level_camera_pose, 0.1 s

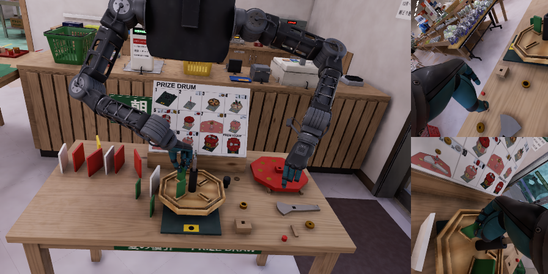R -27 600 860, 18 98 -11, 63 -3 77, 1, tips 15 37 124, 23 54 125, 6 53 125, -11 43 56. L 334 543 762, 0 100 0, 53 0 85, 30, tips 15 -16 124, 15 -77 125, 7 -43 74, -10 -41 66. Base. Camera 1516, 5 47 88, 99 -10 0
R493650465518598489563497577001t500500500i500500500m500500500r500500500 L584636440500600500553500585030t500500500i500500500m500500500r500500500 B500500500

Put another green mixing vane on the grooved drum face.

R493650465518598489563497577003t500498500i500502500m500502500 L584636440500600500553500585029
